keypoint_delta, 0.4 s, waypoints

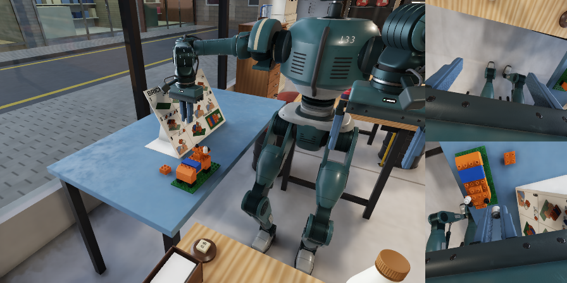R -88 365 790, 0 100 0, -86 0 51, 14. L 289 243 385, 0 100 0, -86 0 51, 110. Base. Camera 575, 0 50 86, 100 0 0

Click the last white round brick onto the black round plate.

R519566484488500507513500493 L500500500
